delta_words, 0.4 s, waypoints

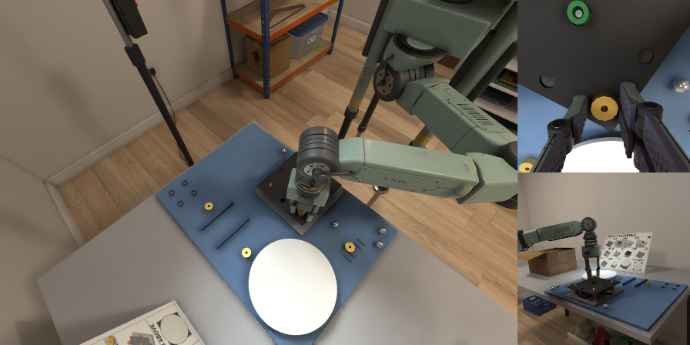R 87 582 243, 0 100 0, 96 0 -27, 31. Base. Camera 666, -4 85 52, 100 4 0

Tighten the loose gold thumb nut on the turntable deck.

R up 1 near 1 ccw 51
